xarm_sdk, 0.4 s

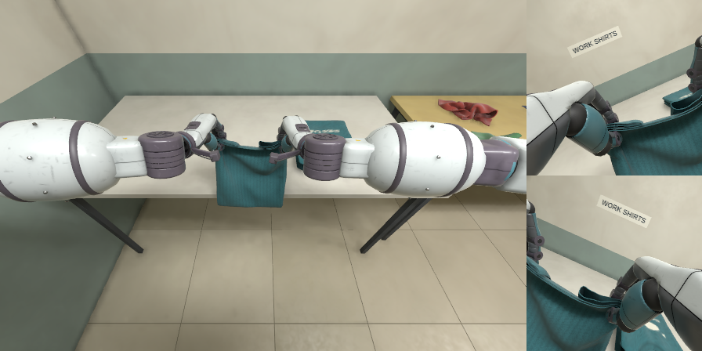R 694 -63 1028, 45 19 -87, 89 -1 46, 0, tips 22 46 152, 30 67 154, 6 66 153. L 696 140 1034, 45 -21 -86, -89 0 -47, 0, tips 22 -48 152, 30 -68 154, 6 -68 153. Base. Head 0 49. Camera 189 0 1449, 66 0 -75, 0 -100 0
right.set_servo_cartesian([693.8, -63.2, 1027.6, 152.2, -10.1, 94.7])
right.set_gripper_position(0)
right.move_thumb(22.2, 46.1, 152.2)
right.move_index(29.9, 66.7, 154.1)
right.move_middle(5.8, 66.2, 153.0)
left.set_servo_cartesian([695.7, 139.8, 1034.3, -151.7, -10.9, -95.8])
left.set_gripper_position(0)
left.move_thumb(22.4, -47.7, 152.1)
left.move_index(30.1, -68.1, 154.1)
left.move_middle(6.1, -68.2, 153.1)
base.move(0.0, 0.0, 0.0)
head.move(0.0, 48.8)

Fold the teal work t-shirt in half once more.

right.set_servo_cartesian([723.3, -57.5, 995.7, 161.5, -11.1, 92.9])
right.set_gripper_position(1)
right.move_thumb(23.1, 60.0, 147.3)
right.move_index(29.4, 56.7, 150.3)
right.move_middle(6.1, 63.0, 151.6)
left.set_servo_cartesian([722.6, 147.8, 1000.7, -161.1, -11.2, -94.0])
left.move_thumb(23.4, -60.5, 147.8)
left.move_index(29.8, -58.8, 150.9)
left.move_middle(6.5, -65.9, 152.3)
base.move(0.1, 0.0, 0.0)
head.move(-0.1, 48.8)
